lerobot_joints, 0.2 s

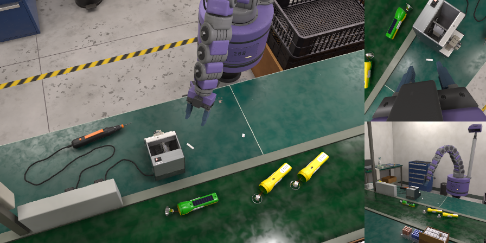R joints 29 12 2 28 -47 3 52, 511 -293 208, 31 -26 -91, -63 -78 0, 58. Torso joints 128. Base. Camera 1242 -477 1385, -52 9 -85, 20 98 -1
{"j1.pos": 28.9, "j2.pos": 12.3, "j3.pos": 2.1, "j4.pos": 28.4, "j5.pos": -46.8, "j6.pos": 2.8, "j7.pos": 52.2, "grip.pos": 61, "t1.pos": 128.0, "forward.pos": 0.0, "left.pos": 0.0, "turn_left.pos": 0.0}

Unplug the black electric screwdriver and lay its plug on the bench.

{"j1.pos": 29.1, "j2.pos": 12.4, "j3.pos": 2.9, "j4.pos": 28.2, "j5.pos": -47.3, "j6.pos": 3.0, "j7.pos": 51.3, "grip.pos": 61, "t1.pos": 128.0, "forward.pos": 3.3, "left.pos": -31.2, "turn_left.pos": -0.1}
